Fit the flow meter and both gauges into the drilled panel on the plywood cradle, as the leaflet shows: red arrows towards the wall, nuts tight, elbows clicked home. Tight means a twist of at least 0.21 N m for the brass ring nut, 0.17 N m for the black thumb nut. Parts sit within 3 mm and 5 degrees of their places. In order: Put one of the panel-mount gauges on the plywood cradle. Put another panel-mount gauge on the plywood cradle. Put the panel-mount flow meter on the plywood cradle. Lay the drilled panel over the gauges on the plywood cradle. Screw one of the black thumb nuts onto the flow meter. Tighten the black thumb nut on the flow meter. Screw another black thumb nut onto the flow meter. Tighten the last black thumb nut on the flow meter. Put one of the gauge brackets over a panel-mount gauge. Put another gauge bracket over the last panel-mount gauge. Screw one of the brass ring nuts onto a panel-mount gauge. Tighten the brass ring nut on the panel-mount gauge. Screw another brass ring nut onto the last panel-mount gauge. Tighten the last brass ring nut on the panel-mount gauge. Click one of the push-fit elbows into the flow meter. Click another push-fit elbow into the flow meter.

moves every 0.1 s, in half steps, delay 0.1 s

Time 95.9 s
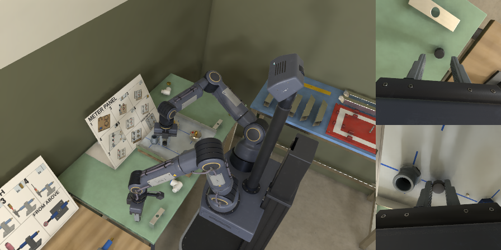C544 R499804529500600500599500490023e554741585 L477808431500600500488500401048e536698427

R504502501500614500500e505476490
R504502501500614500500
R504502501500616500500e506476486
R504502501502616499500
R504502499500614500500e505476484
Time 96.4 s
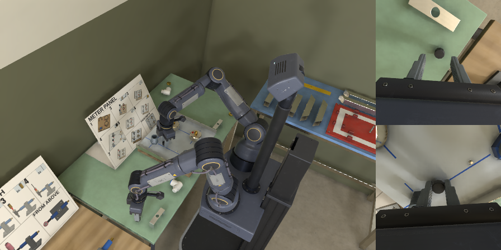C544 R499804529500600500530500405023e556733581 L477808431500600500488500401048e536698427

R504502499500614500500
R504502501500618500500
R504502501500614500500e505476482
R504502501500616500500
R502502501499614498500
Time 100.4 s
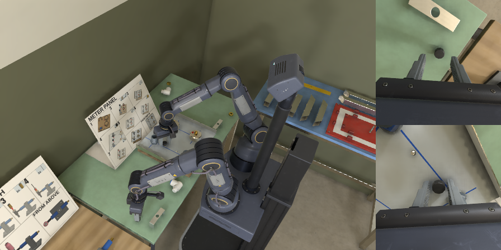C544 R499804529500600500418500443033e565706544 L477808431500600500488500401048e536698427

R502500501500384500500
R502500501500382500500
R502500501500382500500
R502498501500382500500
R502498501500382500500
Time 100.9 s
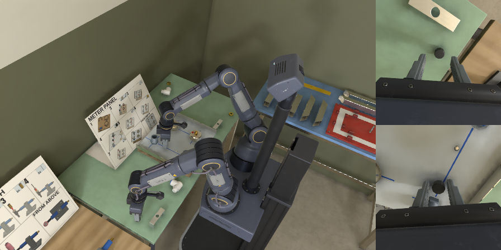C544 R499804529500600500522500402033e564709555 L477808431500600500488500401048e536698427

R502500501500382500500
R502500499500384500500
R502500499500384500500
R502498501500382500500
R502498501500384500500
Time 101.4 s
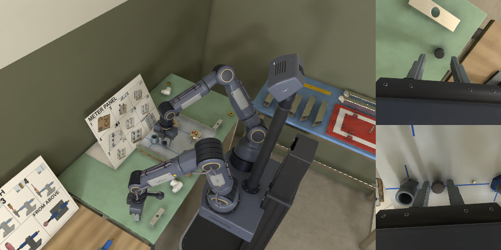C544 R499804529500600500593500463033e562713562 L477808431500600500488500401048e536698427

R502498501500384500500
R502500501500382500500
R502500501500382500500
R502500499498382501500
R502498499500384500500e490528530
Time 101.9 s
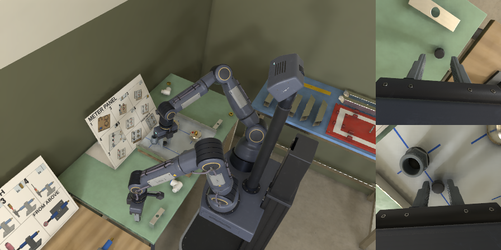C544 R499804529501600500570500572033e560719570 L477808431500600500488500401048e536698427

R502498501500380500500
R502500501500382500500e489534533
R502500501498386501467
R502500499498414501500
R504498499500460500500
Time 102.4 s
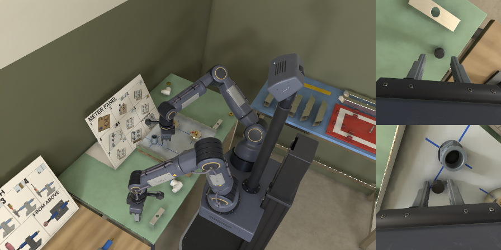C544 R499804529500600500476500597031e558727578 L477808432500600500488500401048e536698427

hold
R504498501500500500500
hold
hold
R504498501500548500500
R504498501500596500500e504484486
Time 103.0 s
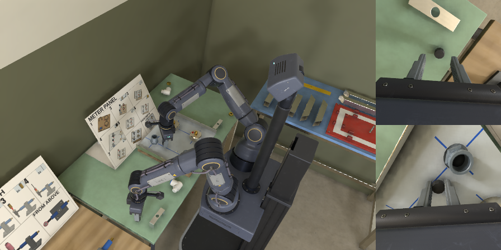C544 R499804529500600500476500597023e558727578 L477808431500600500488500401048e536698427

R504498501500616500500
R502498501500618500500
R502498501500620500500
R504498501500618500500
R504498501502620499500
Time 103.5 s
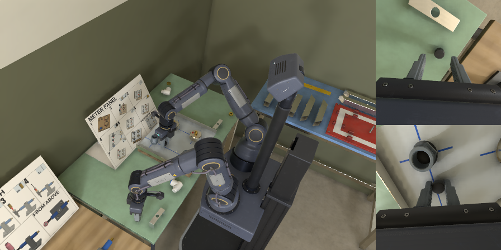C544 R499804529500600500579500561023e560720571 L477808431500600500488500401048e536698427

R504498501502618499500
R504498501500618500500
R504498501500616500500
R504498501500618500500e505484475
R504498501500618500500
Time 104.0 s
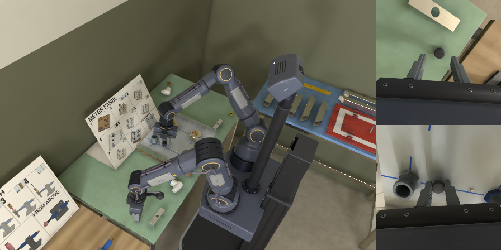C544 R499804528500600500591500458023e562714564 L477808431500600500488500401048e536698427

R504498501500616500500
R504498501500618500500
R504498501500616500500
R504498501500616500500
R504498501499618498500
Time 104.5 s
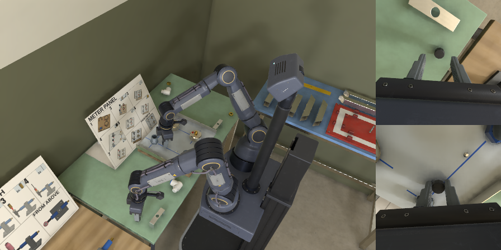C544 R499805529500600500517500401023e564710557 L477808431500600500488500401048e536698427

R504496501499616498500
R504496501500616500500
R504496501500618500500
R504496501500616500500
R504496501500616500500
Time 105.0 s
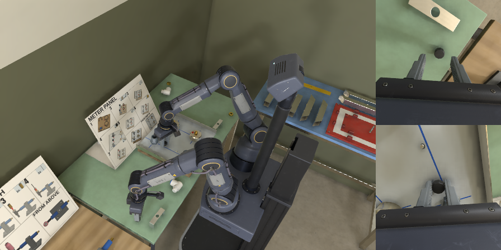C544 R499805529500600500421500438023e565707548 L476808431500600500488500401048e536698427

R504496501500616500500
R504496501500618500500
R504496501500618500500e501496464
R504496501502616499500
R504496501502618499500
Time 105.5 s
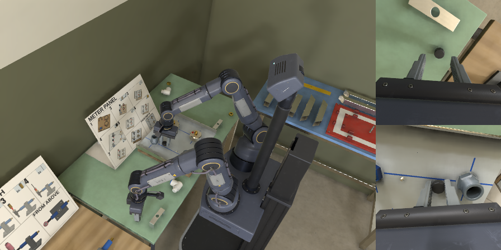C544 R499805529500600500413500549023e566705536 L476808431500600500488500401048e536698427

R504496501500618500500
R504496501500618500500
R504496501500608500500e500510425
R504496501500572500500
hold
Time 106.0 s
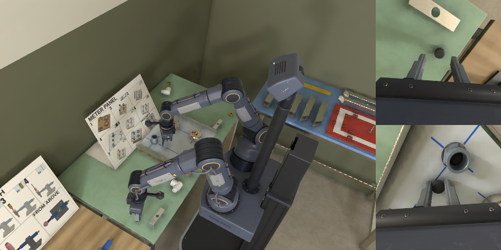C544 R499805529500600500489500599023e567706521 L477808431500600500488500401048e536698427

hold
hold
R502496501502500499515
R502496501500500500510
hold
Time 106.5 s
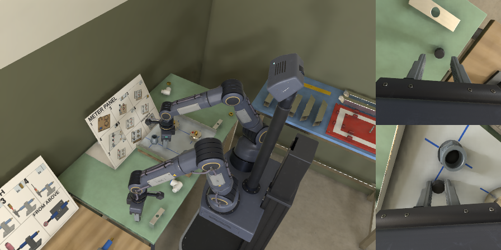C544 R499805529500600500491500600023e567706521 L477808431500600500488500401048e536698427

hold
R504498499502490499500e498504488
R502498499502452499500e497504490
R502500499500410500500
R502500501498388501500
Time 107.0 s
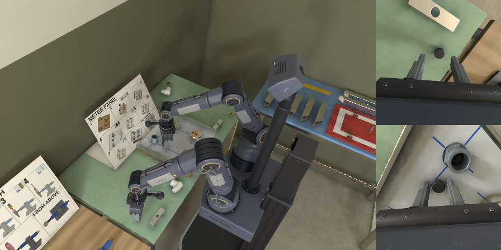C544 R499804528500600500458500591033e567706521 L477808431500600500488500401048e536698427

R503498503500384500500
R502498501500382500500
R502498499500384500500
R502498501500382500500
R502498501500384500500
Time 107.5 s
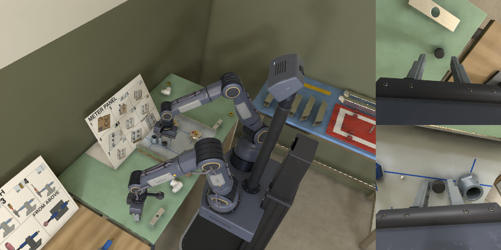C544 R499804529500600500400500506033e566705533 L477808431500600500488500401048e536698427

R502498501500382500500
R502498499500384500500
R504498499499382498500
R504498501499384498500
R502498501498384501500
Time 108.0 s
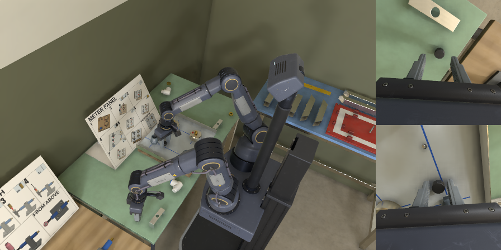C544 R500804528500600500447500415033e565706544 L477808431500600500488500401048e536698427

R502498501498382501500
R502498501500384500500
R502500501500382500500
R502500499500382500500
R502498499500384500500
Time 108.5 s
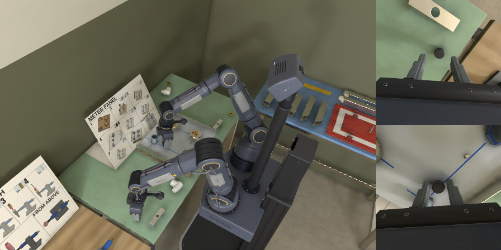C544 R500804529500600500541500409033e564708552 L477808431500600500488500401048e536698427

R502498501500384500500
R502498501500380500500
R502500501500384500500
R502500501500386500500
R502498501500384500500
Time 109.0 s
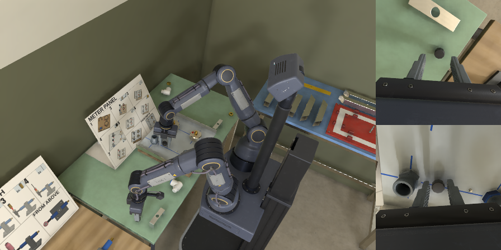C544 R499804529500600500600500504033e562713562 L477808431500600500488500401048e536698427

R502498499498384501500
R504498501498384501500
R504500501500382500500
R502498501500382500500
R502498499500384500500
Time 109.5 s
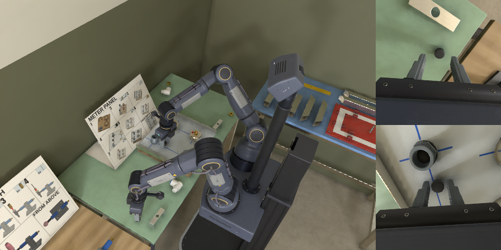C544 R500804529500600500553500585033e561717568 L477808431500600500488500401048e536698427

R502500499500384500500e489534533
R502500499500392500467
R502498501498432501500
R502498501
R502500501500496500500
